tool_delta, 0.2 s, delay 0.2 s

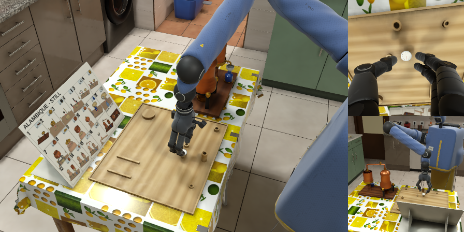R 39 969 901, 0 100 0, -51 0 -86, 44, tips 0 -34 177, 15 33 178, -15 32 178. Base. Camera 1046, 0 67 74, 100 0 0

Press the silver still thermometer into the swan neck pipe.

R500500506500500500501t500500501i500500500m500500500 B500500500
